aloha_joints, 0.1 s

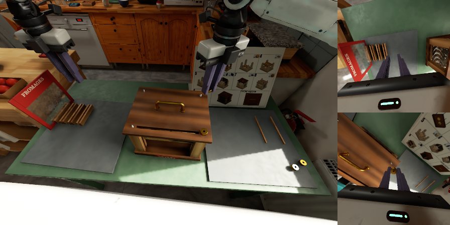R joints 99 25 -86 85 97 -98 -149, 497 -101 241, 0 0 -100, 51 -86 0, 21. L joints 118 57 -116 80 -75 90 19, 506 411 239, 1 0 -100, -1 -100 0, 27. Torso joints 406. Base. Head 6 53. Camera 144 8 547, 60 6 -80, 10 -99 0
[2.066, 0.998, -2.032, 1.392, -1.308, 1.577, 0.327, 0.21, 1.723, 0.428, -1.507, 1.484, 1.698, -1.710, -2.606, 0.16, 0.406, 0.000, 0.000, 0.000, 0.100, 0.919]

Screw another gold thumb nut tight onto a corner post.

[2.065, 0.998, -2.032, 1.392, -1.307, 1.577, 0.326, 0.21, 1.712, 0.384, -1.500, 1.438, 1.683, -1.699, -2.714, 0.11, 0.406, 0.000, 0.000, 0.000, 0.099, 0.919]
